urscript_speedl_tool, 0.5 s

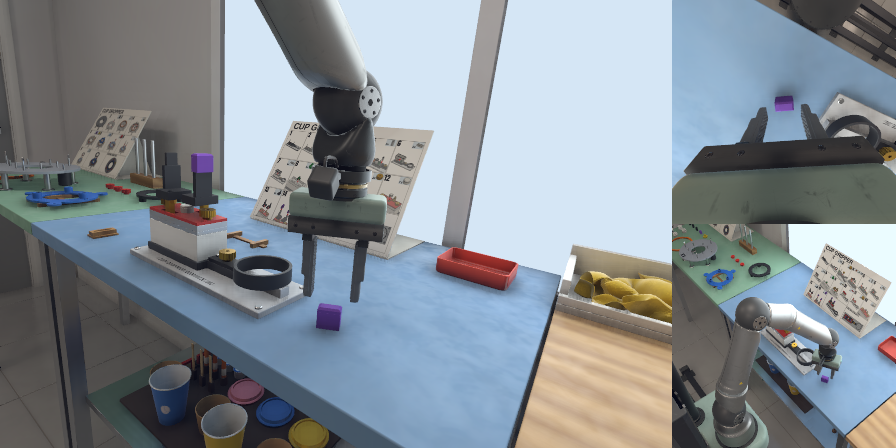R 11 191 422, 0 100 0, -99 0 13, 48. Base. Camera 246, 2 25 97, 100 -8 0

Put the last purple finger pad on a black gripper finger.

speedl(in_tool([0.001, 0.001, 0.059, 0.00, 0.00, 0.00]), a=5)
rq_move(144)
set_base([0.000, 0.000, 0.000])
